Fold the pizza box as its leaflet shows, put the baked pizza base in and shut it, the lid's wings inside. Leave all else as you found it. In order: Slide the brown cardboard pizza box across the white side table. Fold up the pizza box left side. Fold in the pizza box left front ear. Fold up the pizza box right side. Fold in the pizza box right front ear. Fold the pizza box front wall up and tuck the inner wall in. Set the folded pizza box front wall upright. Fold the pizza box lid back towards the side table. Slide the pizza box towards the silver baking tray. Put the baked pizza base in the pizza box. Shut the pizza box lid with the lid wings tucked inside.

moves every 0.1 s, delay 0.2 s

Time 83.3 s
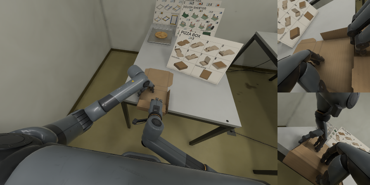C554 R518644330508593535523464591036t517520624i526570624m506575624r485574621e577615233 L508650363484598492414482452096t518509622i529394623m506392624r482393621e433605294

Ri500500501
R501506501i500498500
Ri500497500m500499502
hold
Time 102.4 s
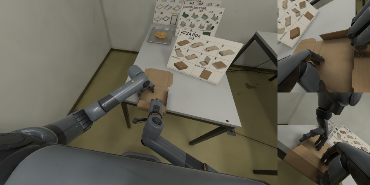C554 R518645329508595532523467592037t517520624i526573625m506574625r485574621e577615234 L508650363484598492414483452096t517509622i529394623m506393624r482393621e433605294

hold
Lm500503501
hold
hold
Lm500503502
hold
hold
hold
hold
Rm500497502
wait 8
Rm500498500
hold
hold
Lm500503502
hold
hold
hold
hold
hold
hold
Rm500497501 Lm500503501
hold
hold
hold
hold
hold
hold
R501504501499500500500
R501500502501500500500
R501498502502500500500m500497501
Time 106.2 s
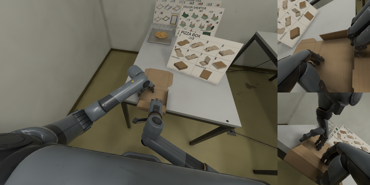C554 R518645329508595532523467592037t517520624i526573625m506574624r485574621e577615234 L508650363484598492414483452096t517509622i529394623m506393624r482393621e433605294

R501498501502500500500m500499501
R500499501
Rm500502500
R501504502498500500500
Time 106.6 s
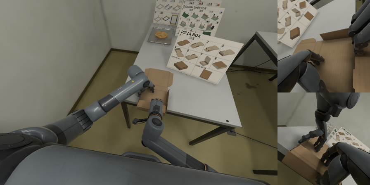C555 R518643329509593535523464590035t517520624i526573625m506570625r485574621e577615233 L508650363484598492414483452096t518509622i529394623m506393624r482393621e433605293

R501507502m500503500 Lm500502502
R501506502498500501500
Rm500502500
R501502501500500500500
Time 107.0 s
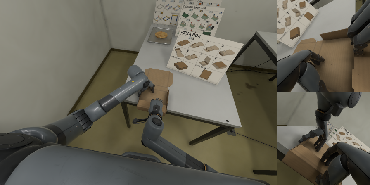C554 R518644330509594534523465591036t517520624i526573625m506572625r485574621e577615233 L508650363484598492414483452096t518509622i529394623m506393625r482393621e433605293

R500501501501500500500
R501500501m500502501 Lm500502501
R501501501500500500500
hold
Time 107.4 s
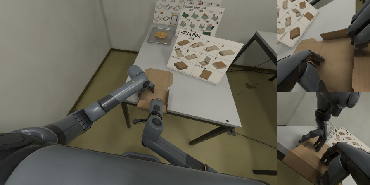C555 R518643329508593534523464591037t517520624i526573625m506573624r485574621e577615233 L508650363484598492414483452096t518509622i529394623m506393625r482393621e433605293

R500502502
hold
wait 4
R501505502498500500500
R501507502497500501500
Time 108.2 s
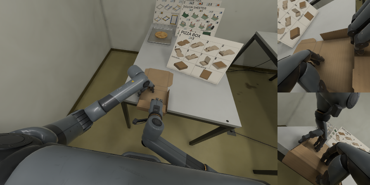C555 R518643329509593535523464591037t517520624i526573625m506574625r485574621e577615233 L508650363484598492414483452096t518509622i529394623m506393625r482393621e433605293

R501509502496500501500
R501510502496500501500 Lm500502501
R501508502497500501500m500500501
hold
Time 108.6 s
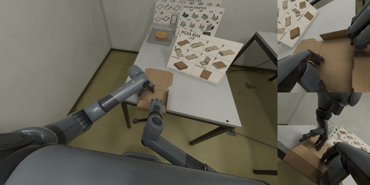C554 R518645329508594532523467592037t517520624i526573625m506575624r485574621e577615233 L508650363484598492414483452096t518509622i529394623m506393625r482393621e433605294

hold
Rm500499501
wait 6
Rm500498502
hold
hold
hold
hold
hold
Lm500503502
hold
R500507504 L498508502
R500506507m500499500 L497506506
R500506511499500501500 L497506511
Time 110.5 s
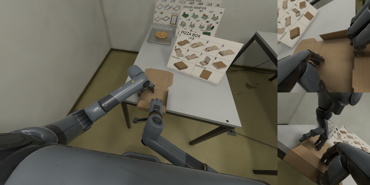C554 R518645330508595532523467592037t517520624i526573625m506574625r485574621e577615233 L508650363484598492414483452096t518509622i529394623m506393625r482393621e433605294

R499505515 L496506516m500501501
R499504513499500500500m500503502 L497505513
L497503506498499503500m500498500
Rm500504502 L499487502498500502500
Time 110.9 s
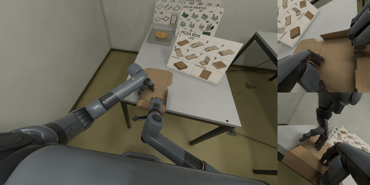C554 R518645333508595532523467592036t517520624i526573625m506570624r485574621e575616236 L507650366484598491414482452096t518509622i529394623m506396625r482393621e434604296

L501467501499501501500t499501501m500498500
Rm500505502 L511464498501507495500t499504500
Rm500505502 L522478493501516489500m500499499
Rm500505502 L528492491502521486500
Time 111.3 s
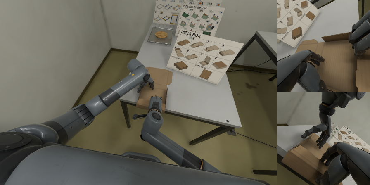C555 R518645334508595531523467592036t517520624i526573625m506571624r485574621e575616236 L507643367483598491414480453096t518509622i529394623m506394626r482393621e434602298

L531497492502522484500
L531500491502522484500
L530500491502522484500
L529501492502522484500
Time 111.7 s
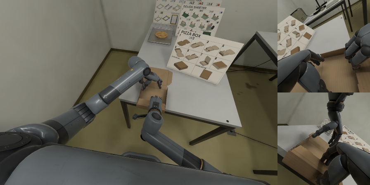C555 R518645334508595531523468592037t517520624i526573625m506574625r485574621e575616236 L519637364500600496402499479096t517512622i529394623m506393625r482393621e436601299

L530500492502522484500
L521500495502515488500
Rm500502501 L509500498
L501500500500501499500
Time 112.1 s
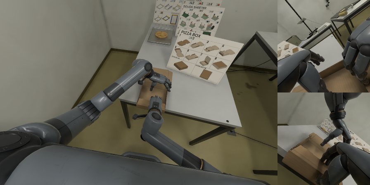C555 R518645334508595531523467592037t517520624i526573625m506574625r485574621e575616236 L533637360522597496403523513096t517512622i529394623m506393625r482393621e442600301

hold
hold
Rm500501501
hold
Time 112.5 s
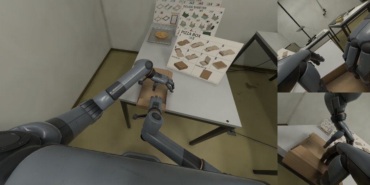C555 R518645334508595531523467592038t517520624i526573625m506575625r485574621e575616236 L536637359527596495405527518096t517512622i529394623m506393625r482393621e443599302

hold
Rm500500501
hold
hold
hold
hold
hold
hold
Rm500499500
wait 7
Rm500498501
hold
Rt500501499m500498500
hold
hold
Rt500501500 L500514499500499500500
L499526498500498500500e498504495
L498527499e495501499
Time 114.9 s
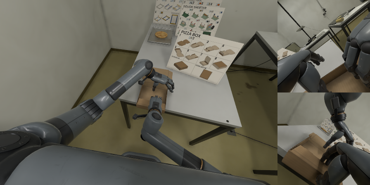C555 R518645334508595532523467592037t517520623i526573625m506574625r485574621e575616236 L536637359527596495405527518096t517512622i529394623m506393625r482393621e443599302

L496522501e496499501
Rm500497500 L495515502
L494508502
L494505502
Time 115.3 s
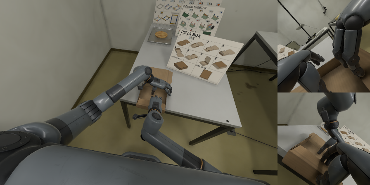C555 R518645334508595532523467592037t517520623i526573625m506574624r485574621e575616236 L535648359527596495405527517096t517512622i529394623m506393625r482393621e442600301

L496505502
L498507501
L499508500r500501501
L499509500
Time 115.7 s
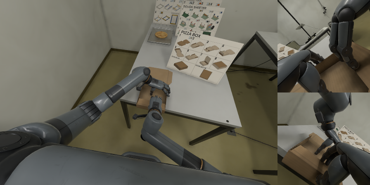C555 R518645334508595532523467592037t517520623i526573625m506574625r485574621e575616236 L533650359527596496405527517096t517513622i529393623m506393625r482392620e442600301

hold
Rm500496500
Li500502501
hold
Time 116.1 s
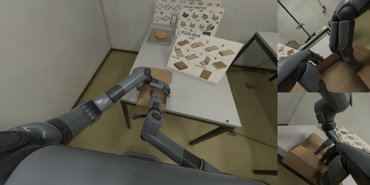C555 R518645334508595532523467592037t517520623i526573625m506574625r485574621e575616237 L533650360526597496405526517096t517513622i529393623m506393625r482392621e442600301

hold
Rm500496499
Rt500500501 Lt499499500
hold
Rm500495499
hold
Lt499498500
Rt500501499
Lt500497500i500502501
Lt500496501r500501500
Lt500495501
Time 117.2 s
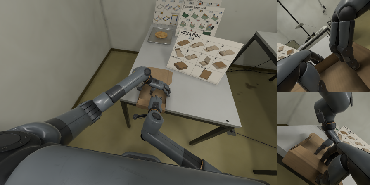C555 R518645334508595532523467592037t517520624i526573625m506574625r485574621e575616237 L533650360525597496405525517096t517513621i529393623m506393625r482392621e442600301

Li500503501
Rm500495499 Li500503501
Li500504501
R500502500500499500500 L497508501500500500500r500502500
R500501499501498500500 L496509501500500501500
R501498499502498500500m500495499 L495509501500500502500i499505502
R500495500503499499500
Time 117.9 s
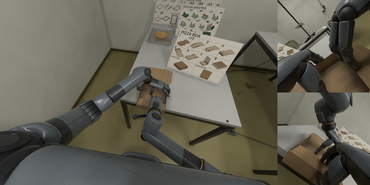C555 R518645334508594532523467592037t517520623i526573625m506573625r485574621e575616236 L533650360525597496405525517096t517512621i529392623m506393625r482392621e442600301

R500494500504500499500m500498500e505499501 L496509501i499506502
R499495500504500499500 Lr500503501
R499496501503500499500m500501500 Li499507502
Rm500502500
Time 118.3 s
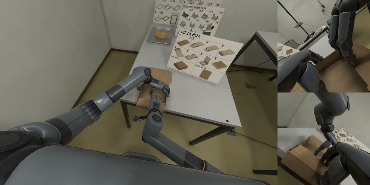C555 R518643334508593537521462590035t517520623i526573625m506570624r485574621e577615236 L532650360523597496404524517096t517510622i529392623m506393625r482392620e442600301

Rm500503501 Li499507502
R500501501m500503501 Lr500504502
hold
Rm500502500
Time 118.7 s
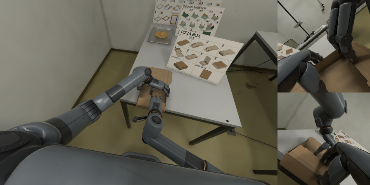C555 R518641334509591539520460589035t517520623i526573625m506571624r485574621e577615236 L532650360523597497404523517096t517509622i529394623m506393625r482392620e442600302

Rm500502500 Li499507502
Rm500502500
Lr500505501
hold
R500502502499500500500
R500506502496500501500 Li499508502
R500510503494500502500 Li499510503
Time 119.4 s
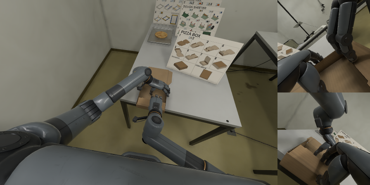C555 R518641334509591539520460589036t517520623i526573625m506574624r485574621e577615236 L532650360523597497404523517096t517510622i529394623m506393625r482393621e442600302

R500513502493500502500m500499500 Li499511503
R500512501494500501500 Li499512503
R500508501496500501500t500500501m500498500 Li499513503
Rm500497500 Li499514503
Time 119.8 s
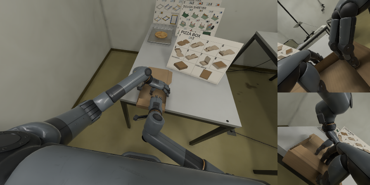C555 R518645334507594532521467592037t517520623i526574625m506575624r485574621e576615236 L532650360523597497404523517096t517510622i529395623m506393625r482393621e442600302

Lr500504502
Li499513503
hold
Rt500500499m500496500 Lr500503501
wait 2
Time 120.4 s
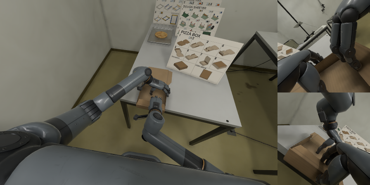C555 R518645334506595531521469593037t517520624i526573625m506575624r485574621e576615236 L532650360523597497404523517096t517511622i529397624m506393625r482394622e442600302

R500506501496500501500m500496500 Lr500502500
R500510500493500501500
R500509500493500501500
hold
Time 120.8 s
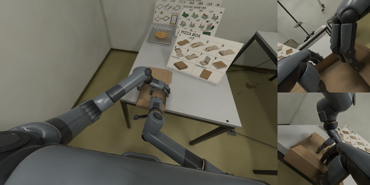C555 R518646334506596529521470593037t517520623i526573625m506574625r485574621e576615237 L532650360523597497404523517096t517511622i529397624m506393625r482394622e442600302

R500503500
hold
Lt501497500r500501500
hold
hold
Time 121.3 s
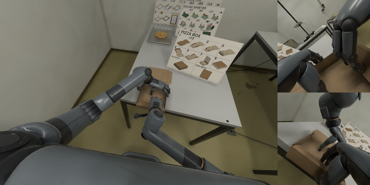C555 R518648333505597524521476595036t517520623i526573625m506573625r485574621e575615237 L532650360523597497404523517096t517511621i529397624m506393625r482394621e442600302

Lt501498501
R500504500497501501500
R500505499491501502500
R499506499490500502500m500498499
R499504499494500501500 Lr500500501
hold
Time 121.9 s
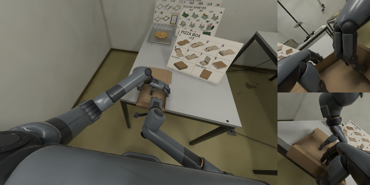C555 R518648333504598518522481596037t517520623i526573625m506573625r485574621e574616238 L532650360523597497404523517096t517510622i529397624m506393625r482394621e442600302

hold
Lt500498500
Lr500500499
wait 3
Ri500499499m500497500
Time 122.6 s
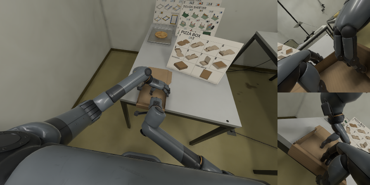C555 R518649332503599514522486596037t517520623i526574625m506574624r485574621e573616238 L532650360523597496404523517096t518510621i529397624m506393625r482393621e442600302

hold
hold
Ri500499500
hold
Lt499498501
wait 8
Ri500499500
Ri500499501
hold
Rm500497499 Lt500498500
hold
hold
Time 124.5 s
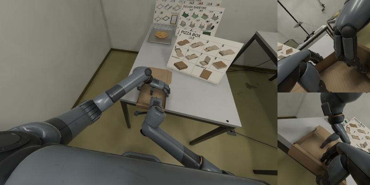C555 R518649332503599514522486596037t517520623i526573625m506574625r485574621e573616238 L532650360523597496404523517096t517510622i529397624m506393625r482393621e442600302

hold
hold
Ri500499499
Lt499498500
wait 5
Rm500497500
hold
hold
hold
Ri500500501
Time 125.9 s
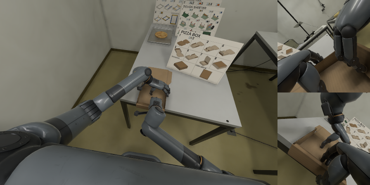C555 R518649332503599514522486596037t517520623i526573625m506573625r485574621e573616238 L532650360523597496404523517096t517510621i529397624m506393625r482393621e442600301

hold
hold
Ri500500499
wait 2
Ri500499500
Ri500500501r500499500
R497504499498500501500t500504500i500496500m500499499r500495500 L497508501
R494506497496500501500i500498500m500499500 L498508501
R494505497496500501500t500504500i500500499r500495500
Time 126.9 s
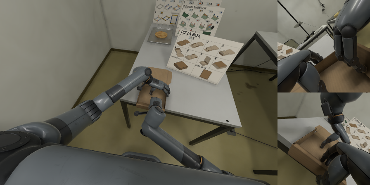C555 R517649332503599514522486597037t517520623i526574625m506573625r485573621e573616238 L532650360523597496404523517096t517510621i529397624m506393625r482393621e442600302

R495503499t500503500m500500501r500501500
R497502500t500503500m500500499
Rt500503500i500501500m500500499
Rt500503500
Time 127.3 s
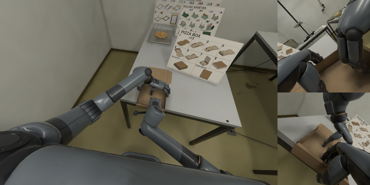C555 R516650331502599510523490597033t517525623i526574624m506574625r485572621e572616239 L533650360523597496404523517096t517510621i529398624m506393625r482393621e442600302

Rt500503500i500501500m500500501
Rm500500501
Rt500502500
Rt500502500i500501500
Rm500500499
Rt500502500
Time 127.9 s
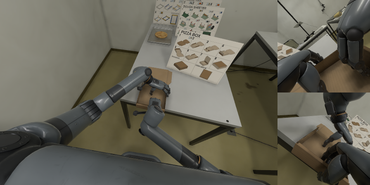C555 R516650331502599510523490597030t517529623i526576624m506576625r485573621e572616239 L533650360523597496404523517096t517510621i529398624m506393625r482393621e442600302

Rt500502500
Lt500498501
Rt500502500m500500501r500499500
hold
Rt500502500
hold
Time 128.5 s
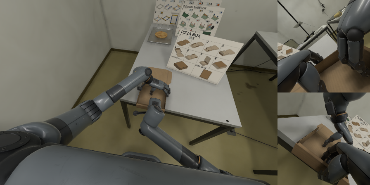C555 R516650331502599510522490597028t517532623i526577624m506577625r485573621e572616239 L533650360523597496404523517096t517511622i529399624m506393625r482393621e442600302

Rt500502500m500500499
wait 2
Rt500502500
hold
Rt500503499i500497500m500499500
Rt500503498m500498500
Rt500504498i500496500
Ri500497500m500498500
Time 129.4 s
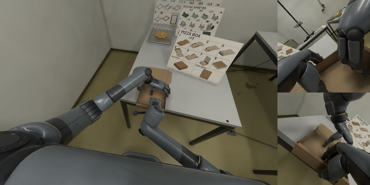C555 R516650331502600510522490597025t517535623i526576624m506577624r485573621e572616239 L533650360523597496404523517096t517511622i529399624m506393625r482393621e442600302

hold
hold
Rt501505499i500497500r500498500
Rt501506499i500496500m500498500
Rt501507498i500495499m500497499
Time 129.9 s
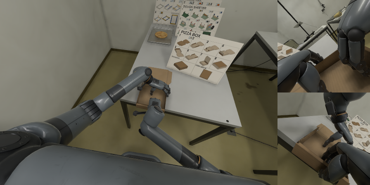C555 R516650331502599510522490597023t517536622i526576625m506576625r485573621e572616239 L533650360523597496404523517096t517510622i529399624m506393625r482393621e442600302

Rt501507498r500497499
Rt501509497i500494499m500497499
hold
Rt502510496i500494499m500497499
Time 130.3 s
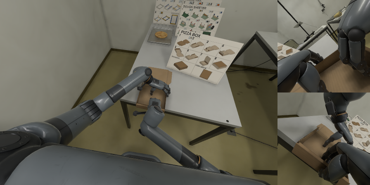C555 R516650331502600510522490597021t517537623i526575624m506575624r485573621e572616238 L533650360523597496404523517096t517510622i529399624m506393625r482393621e442600302

Rt502511496i500493499
Rt502512496m500497500
Ri499492499m500497500
Rt502513496r500497500
